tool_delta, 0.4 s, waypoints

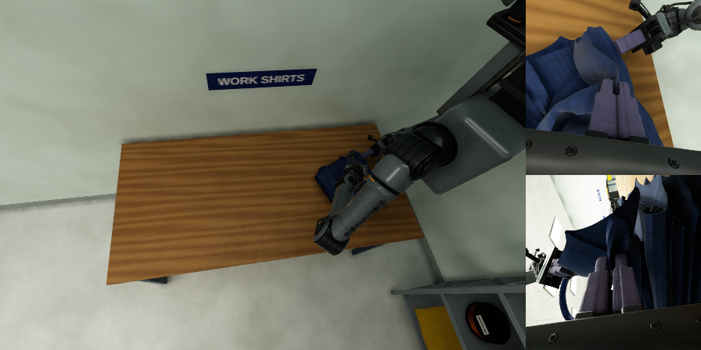R 659 1159 712, -87 5 -49, 4 100 3, 8. L 566 1058 596, 48 63 62, 87 -44 -23, 5. Base. Camera 1271, 7 89 44, 100 -8 0

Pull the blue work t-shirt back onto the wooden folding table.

R500498500499500499492 L500501498500501500501 B500500500
